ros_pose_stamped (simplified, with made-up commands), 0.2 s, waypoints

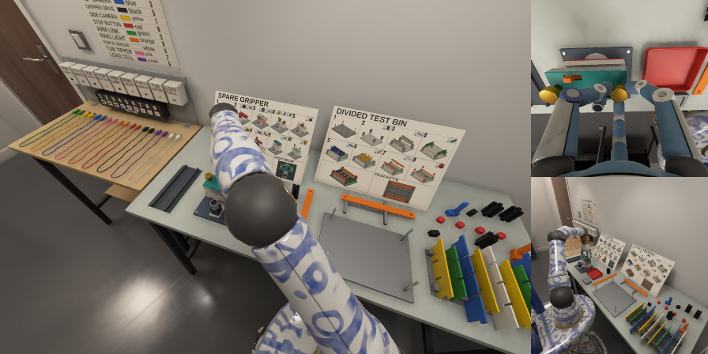R 419 429 927, 1 -1 -100, -53 -85 0, 22, tips 0 -19 146, 16 8 147, -17 9 146. Base. Camera 15 178 1477, 63 22 -75, 33 -94 0
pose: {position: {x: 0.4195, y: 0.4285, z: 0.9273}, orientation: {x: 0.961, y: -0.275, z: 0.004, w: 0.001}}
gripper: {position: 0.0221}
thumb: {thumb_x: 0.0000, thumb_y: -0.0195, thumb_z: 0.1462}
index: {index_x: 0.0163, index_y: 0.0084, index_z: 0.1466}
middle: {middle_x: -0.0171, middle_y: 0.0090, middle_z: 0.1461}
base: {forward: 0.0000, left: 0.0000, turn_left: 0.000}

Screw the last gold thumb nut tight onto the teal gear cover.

pose: {position: {x: 0.4186, y: 0.4285, z: 0.9280}, orientation: {x: 0.962, y: -0.274, z: 0.003, w: 0.002}}
gripper: {position: 0.0257}
thumb: {thumb_x: 0.0000, thumb_y: -0.0219, thumb_z: 0.1463}
index: {index_x: 0.0169, index_y: 0.0094, index_z: 0.1465}
middle: {middle_x: -0.0193, middle_y: 0.0101, middle_z: 0.1461}
base: {forward: 0.0002, left: -0.0002, turn_left: 0.000}
